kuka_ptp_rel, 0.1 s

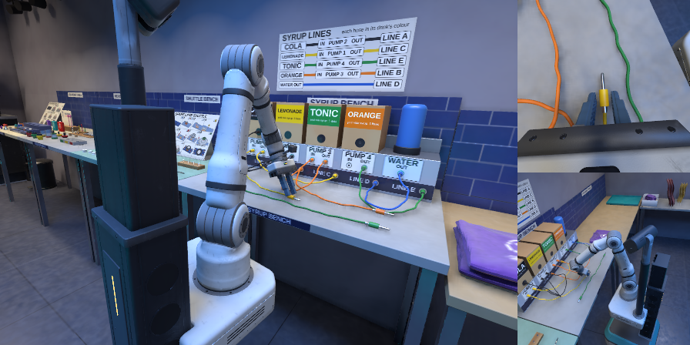R joints -23 10 121 -29 66 134, 429 46 27, -5 -50 -87, -100 9 0, 23. Torso joints 331. Base. Camera -331 -458 348, 72 64 -27, 67 -74 4

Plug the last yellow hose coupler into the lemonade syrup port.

PTP_REL {A1 0.00, A2 0.17, A3 0.18, A4 -0.08, A5 -0.31, A6 0.19}
